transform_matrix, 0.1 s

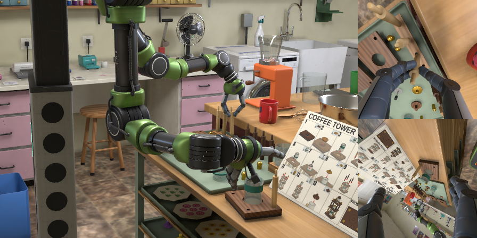R 379 -441 226, 57 54 -62, -81 22 -55, 126, tips 0 -75 146, 12 74 147, -12 74 147. L 664 395 139, 0 0 -100, 91 -42 0, 5, tips 0 10 144, 12 -10 146, -12 -15 146. Base. Camera -198 -1606 725, 28 92 -27, 96 -29 2
right matrix: 0.157 -0.807 0.569 0.379 -0.816 0.218 0.535 -0.441 -0.556 -0.548 -0.625 0.226; gripper: 0.126; thumb: 0.000 -0.075 0.146; index: 0.012 0.074 0.147; middle: -0.012 0.074 0.147
left matrix: 0.423 0.906 -0.004 0.664 0.906 -0.423 0.002 0.395 0.000 -0.004 -1.000 0.139; gripper: 0.005; thumb: 0.000 0.010 0.144; index: 0.012 -0.010 0.146; middle: -0.012 -0.015 0.146
base: 0.000 0.000 0.000

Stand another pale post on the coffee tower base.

left matrix: 0.439 0.899 -0.005 0.659 0.899 -0.439 0.002 0.388 -0.001 -0.005 -1.000 0.162; gripper: 0.000; thumb: 0.000 -0.008 0.135; index: 0.012 0.004 0.140; middle: -0.012 0.002 0.139
